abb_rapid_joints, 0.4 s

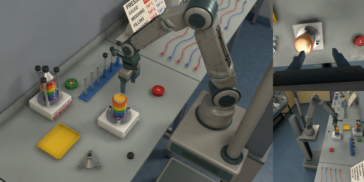R joints -32 21 -24 123 14 37 -1, 457 85 228, 0 0 -100, 0 -100 0, 76. Torso joints 614. Base. Camera -51 996 1249, 32 -63 -71, -85 -52 8
MoveAbsJ [-32.3,21.3,-23.6,123.3,14.0,37.5,-1.1], vmax, fine, tool0;
g_MoveTo 75.7;
Set_torso [613.6];
Set_base [0.0,0.0,0.0];

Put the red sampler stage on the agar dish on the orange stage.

MoveAbsJ [-22.1,21.2,-25.5,128.4,16.6,33.4,-15.0], vmax, fine, tool0;
g_MoveTo 75.6;
